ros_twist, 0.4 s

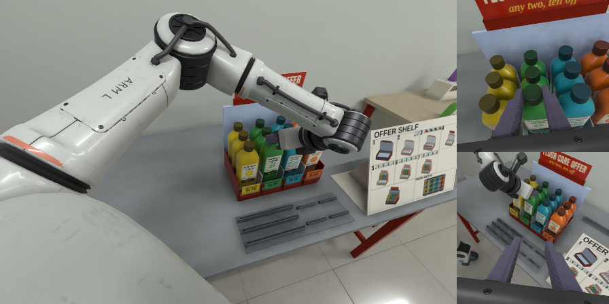R 574 -175 415, 7 74 -67, 99 -10 0, 44. L 591 196 245, 47 63 -62, 80 -60 -1, 32. Base. Head 36 42. Camera 138 49 592, 60 44 -67, 59 -81 0

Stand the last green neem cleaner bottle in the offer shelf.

right_twist: {linear: {x: 0.000, y: 0.000, z: 0.000}, angular: {x: 0.00, y: 0.00, z: 0.00}}
right_gripper: {position: 0.044}
left_twist: {linear: {x: -0.001, y: 0.001, z: -0.032}, angular: {x: 0.00, y: 0.00, z: 0.00}}
left_gripper: {position: 0.000}
cmd_vel: {linear: {x: 0.000, y: 0.000}, angular: {z: 0.000}}
head: {pan: 0.00, tilt: 0.00}
